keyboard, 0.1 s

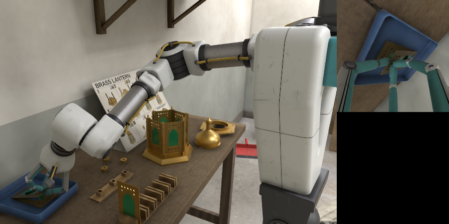R -358 464 659, -50 81 32, -76 -58 29, 2, tips 0 -11 200, 4 5 198, -4 4 198. Base. Camera 511, 0 33 94, 100 1 0

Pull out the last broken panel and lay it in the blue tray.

> z21 thumb 0 -7 1 index 8 4 2 middle -8 4 2
